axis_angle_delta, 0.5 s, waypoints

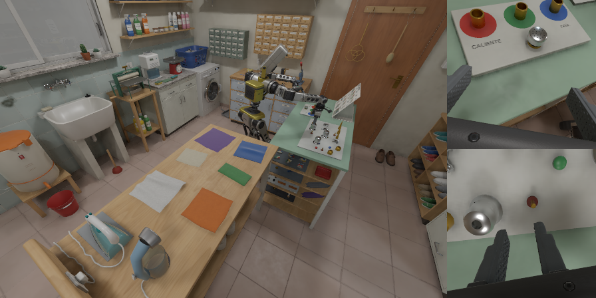R 129 -595 963, 0 0 -100, -86 -50 0, 30. L 519 -142 952, -11 -77 -63, -99 14 0, 110. Base. Camera -1332 -1322 1797, 44 64 -63, 83 -56 1

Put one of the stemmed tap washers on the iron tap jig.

right position: -1.5 -1.5 -4.5; rotation: -0.06 0.14 0.99 2.0; gripper: 2.8
left position: 0.0 0.0 0.0
base: 0.0 0.0 0.0
